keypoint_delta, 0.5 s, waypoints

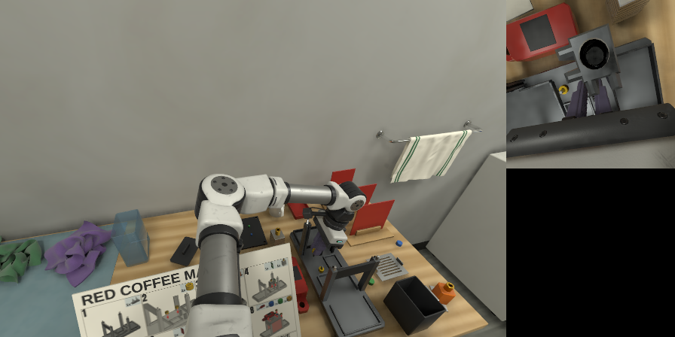R 203 622 449, -26 96 -4, -15 0 99, 12. Base. Camera 680, 0 57 82, 100 0 0

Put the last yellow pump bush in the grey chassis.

R498503501498500511502500487
